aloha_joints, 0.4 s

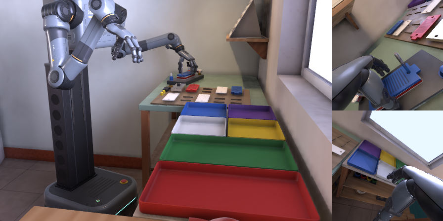R joints 11 18 -3 143 14 -115 20, 453 -247 1042, 0 0 -100, 100 0 0, 96, tips 17 -13 122, 29 106 123, 6 107 125, -18 107 121. L joints -29 32 37 117 60 -72 -21, 342 554 863, 0 -4 -100, -100 1 0, 72, tips 16 -2 124, 28 -91 125, 6 -91 125, -13 -40 65. Torso joints 666. Base. Camera 1195 -1297 1198, -46 85 -28, 88 48 0
[-0.500, 0.563, 0.649, 2.040, 1.042, -1.257, -0.361, 0.75, 0.016, -0.002, 0.124, 0.028, -0.091, 0.125, 0.006, -0.091, 0.125, -0.013, -0.040, 0.065, 0.200, 0.314, -0.050, 2.503, 0.252, -2.010, 0.346, 1.00, 0.017, -0.013, 0.122, 0.029, 0.106, 0.123, 0.006, 0.107, 0.125, -0.018, 0.107, 0.121, 0.666, 0.000, 0.000, 0.000]

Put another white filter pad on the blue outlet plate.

[-0.479, 0.644, 0.712, 2.149, 1.081, -1.383, -0.208, 0.76, 0.016, -0.002, 0.124, 0.028, -0.091, 0.125, 0.006, -0.091, 0.125, -0.013, -0.040, 0.067, 0.200, 0.314, -0.050, 2.501, 0.253, -2.009, 0.346, 1.00, 0.017, -0.013, 0.122, 0.029, 0.106, 0.124, 0.006, 0.107, 0.125, -0.018, 0.107, 0.121, 0.666, 0.000, 0.000, 0.000]
